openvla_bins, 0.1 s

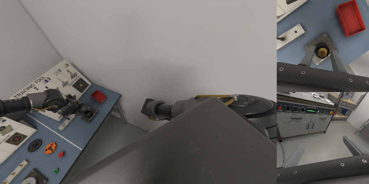R 402 446 483, 39 89 -21, -67 12 -73, 110. L -404 133 687, -13 26 96, 94 -27 20, 45. Camera 731, 0 -59 -81

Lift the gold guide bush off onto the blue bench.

128 128 128 128 128 128 255 128 128 128 128 128 128 12
